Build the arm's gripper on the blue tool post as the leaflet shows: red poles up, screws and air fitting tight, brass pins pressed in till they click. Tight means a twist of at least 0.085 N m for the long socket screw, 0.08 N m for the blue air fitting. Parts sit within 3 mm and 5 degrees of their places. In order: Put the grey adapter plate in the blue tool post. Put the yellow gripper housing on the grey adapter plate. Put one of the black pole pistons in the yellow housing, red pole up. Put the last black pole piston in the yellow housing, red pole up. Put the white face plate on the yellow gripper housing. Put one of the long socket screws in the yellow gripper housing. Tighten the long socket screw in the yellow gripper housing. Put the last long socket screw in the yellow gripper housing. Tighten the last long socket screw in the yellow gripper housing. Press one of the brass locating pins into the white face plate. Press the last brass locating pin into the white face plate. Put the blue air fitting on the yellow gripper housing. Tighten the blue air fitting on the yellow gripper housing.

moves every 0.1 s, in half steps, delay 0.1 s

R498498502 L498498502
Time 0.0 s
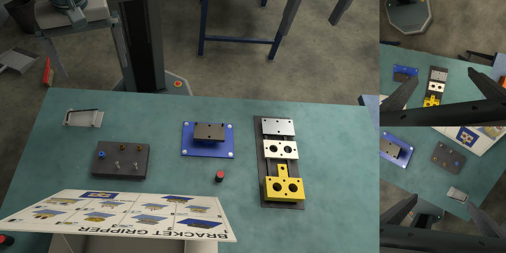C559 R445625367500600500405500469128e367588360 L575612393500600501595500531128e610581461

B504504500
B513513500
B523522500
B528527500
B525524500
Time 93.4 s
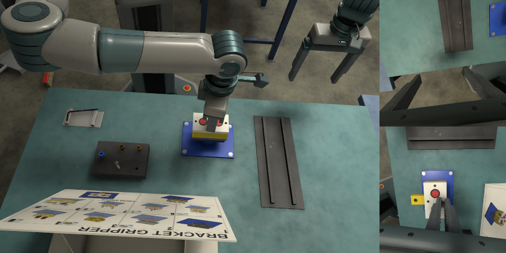C559 R519660349499600500481500402009e434585350 L592650385499600500400499504112e628593462

R496498502500508500500
R498498502500544500500
R498498502500584498500
R498498502500616498500
R498498502500628498500
R498498502500632500500e506488503
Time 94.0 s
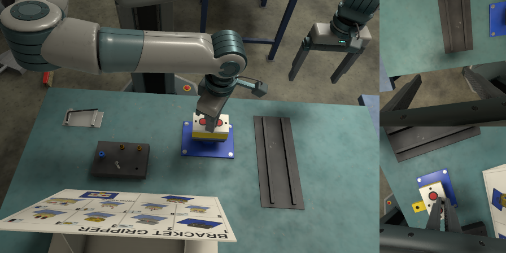C559 R518660349500600500445500416009e434585350 L592650385499600500400499504112e628593462

R498498502500632500500
R498498502500632500500
R498498502500632500500
R498498502500634498500
R498498502500634498500e506484503
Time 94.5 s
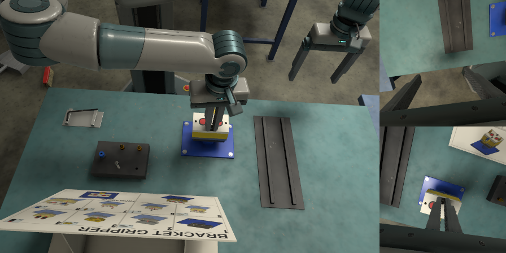C559 R518660349500600500400500498009e435582351 L592650385499600500400499504112e628593462

R498498502500634498500
R498498502500634500500
R498498502500634500500
R498498504500632500500
R498498504500632498500
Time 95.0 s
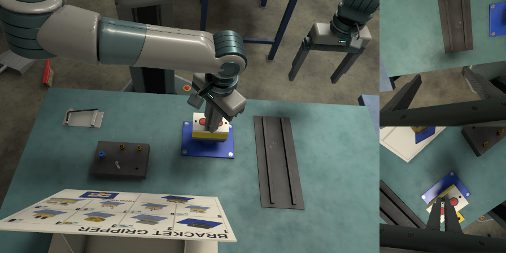C559 R519660350500600500442500582009e435578352 L592650385499600500400499504112e628593462

R498498504498632498500
R498498502500634500500e507480505
R498498502500634500500
R498498502500634500500
R498498502500632500500
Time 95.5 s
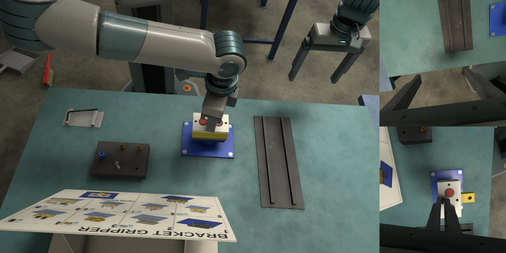C559 R519660349500600500535500594009e436574353 L592650385499600500400499504112e628593462

R498498502500632500500
R498498502498634500500e515474511
R498498502498634500500
R498498502498634500500
R498498502500632500500
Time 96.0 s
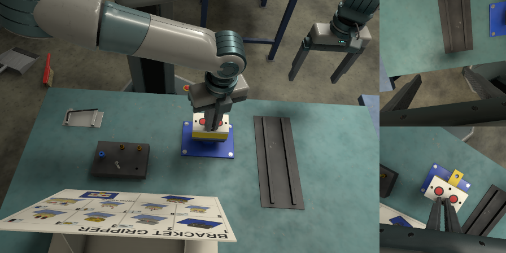C559 R519660349500600500597500523009e437569354 L592650385499600500400499504112e628593462

R498498502500632500500
R498498502500634500500
R498498504500634500500e518468516
R498498504500634500500
R498498504500628500500
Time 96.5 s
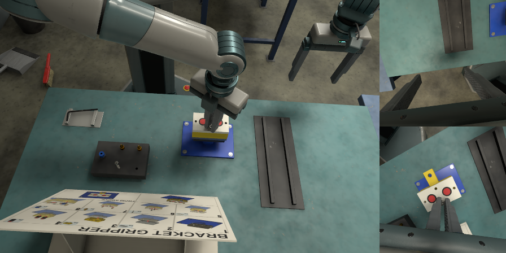C559 R519660349500600500574500433009e439563357 L592650385499600500400499504112e628593462

R498498502500598500500
R498496502500564500514
R498496502500532500507
hold
hold
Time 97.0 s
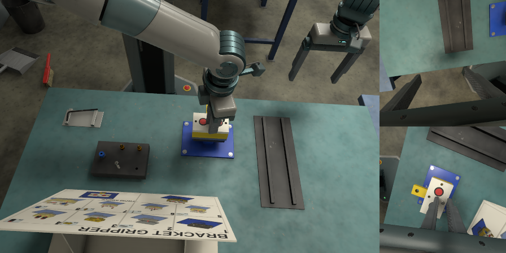C559 R519660349500600500517500402016e442557360 L592650385499600500400499504112e628593462

hold
hold
hold
R496500502500456500500
R496500502500412500500
R496500502500380500500
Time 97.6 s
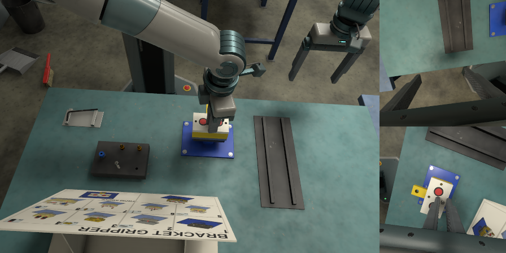C559 R519660349499600500521500402016e442558360 L592650385499600500400499504112e628593462

R498498502500370498500
R498498500500366498500
R498498502500364500500
R498498502500364500500
R498498502500366500500
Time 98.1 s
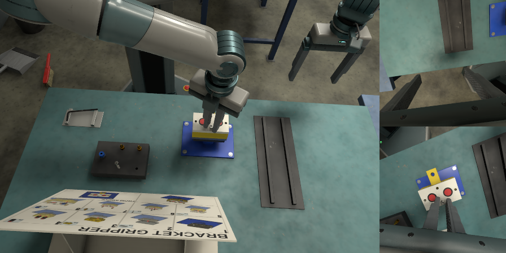C559 R519660349500600500591500458016e438565356 L592650385499600500400499504112e628593462

R496498500500366500500
R496498500500366500500e495530490
R498498502500366498500
R498500502500366498500
R498500502500364500500
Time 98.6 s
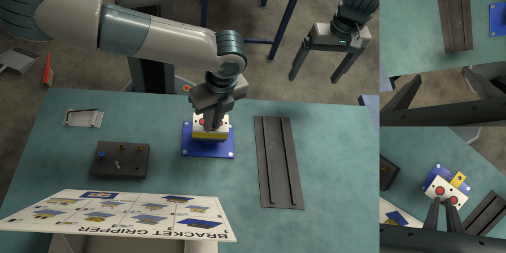C559 R519660349499600500585501552016e437571354 L592650385499600500400499504112e628593462

R496500500500364500500e499524494
R496498500500364500500
R496498500500366500500
R498498502500366500500
R498498502500366500500
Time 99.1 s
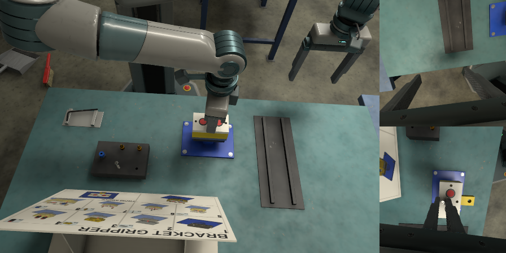C559 R519660350500600500503500600016e435576352 L592650385499600500400499504112e628593462

R498498502500366500500
R496498502500366500500
R498500502500364500500e502518498
R498498500500364500500
R498498500500364500500
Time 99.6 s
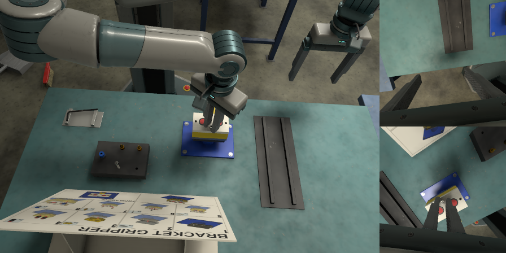C559 R519660350500600500419500558016e434580351 L592650385499600500400499504112e628593462

R496498502500366500500
R496498502500366500500
R496498502500366500500
R498498500500366500500
R498498502500366500500e506512499
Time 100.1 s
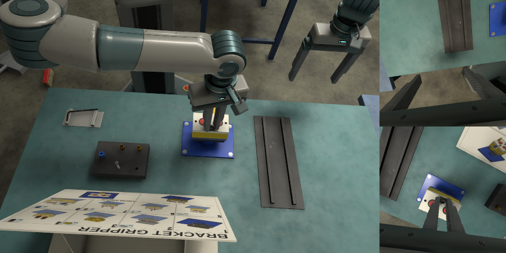C559 R518660349500600500407500464016e434584351 L592650385499600500400499504112e628593462

R498500502500364500500
R498498502500372500500
R498498502500408500500
hold
R498498500498482500500
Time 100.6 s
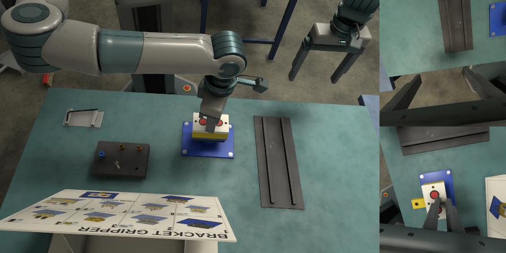C559 R519660349500600501472501404016e434586350 L592650385499600500400499504112e628593462

R496498500498496500484
hold
hold
hold
R498498502500508500500
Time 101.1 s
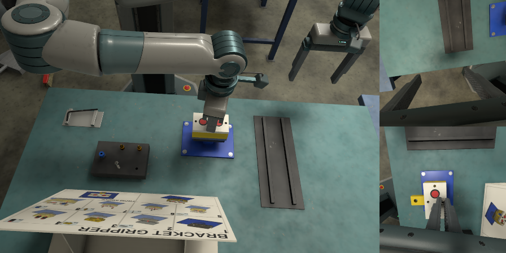C559 R519660349500600500480500402009e434586350 L592650385499600500400499504112e628593462

R496498502500544500500
R496498502500584500500
R496498504500616500500e502492502
R496498504500628500500
R498498504500632500500
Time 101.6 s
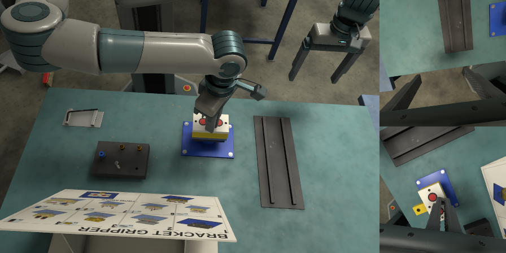C559 R519660349500600500437500423009e434585350 L592650385499600500400499504112e628593462

R498498504500634500500e506488503
R498498504500634500500
R498498504500634498500
R498498504500634498500
R498498504500634498500e506484503
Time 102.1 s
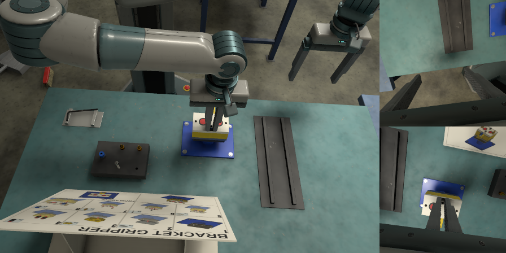C559 R518660349500600500400500509009e434582351 L592650385499600500400499504112e628593462

R498498504500634500500
R498498504500632500500
R498498504500632498500
R498498504500632498500
R498498504500634498500
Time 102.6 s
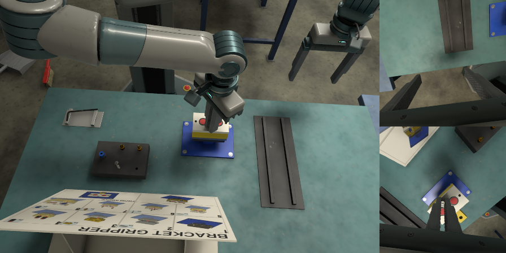C559 R519660350500600499451500587009e435579352 L592650385499600500400499504112e628593462

R500498504500634498500e509482505
R500498504500634498500
R500498504500632498500
R500498502500632498500
R498498502500632500500
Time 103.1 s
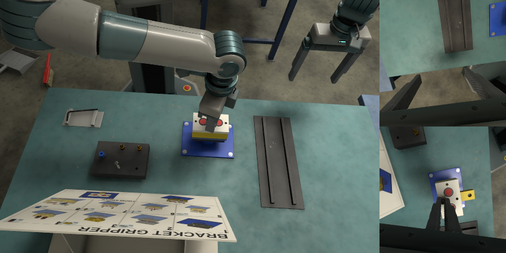C559 R519660349500600500545501589009e436575353 L592650385499600500400499504112e628593462

R498498502500634500500e511476509
R498498502500634500500
R498498502500634498500
R498498502500634500500
R498498502500634500500
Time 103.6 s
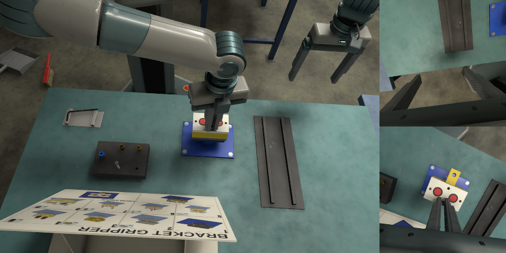C559 R519660349500600500599500513009e437569354 L592650385499600500400499504112e628593462

R498498502500632500500
R498498502500632500500
R498498502500632500500
R498498502500634500500
R498498502500628500500e522468518
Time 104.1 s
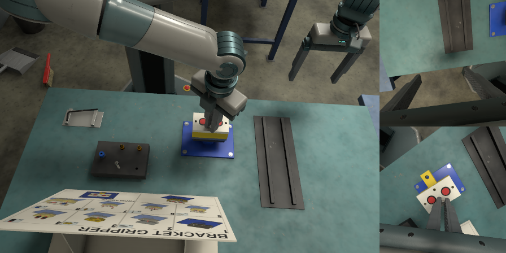C559 R519660349500600500566500425009e439564357 L592650385499600500400499504112e628593462

R496498502500600500500
R496498502500564500514
R496498502500532500507
hold
hold
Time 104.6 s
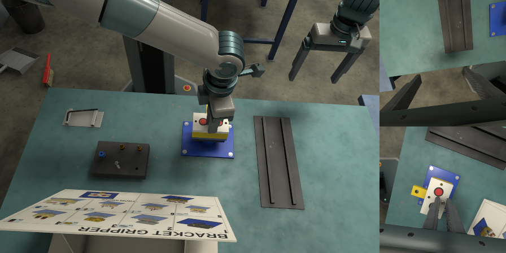C559 R519660349500600500515500401016e441558359 L592650385499600500400499504112e628593462

hold
hold
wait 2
R498498502500456500500
R498498502500412500500
R498498502500380500500
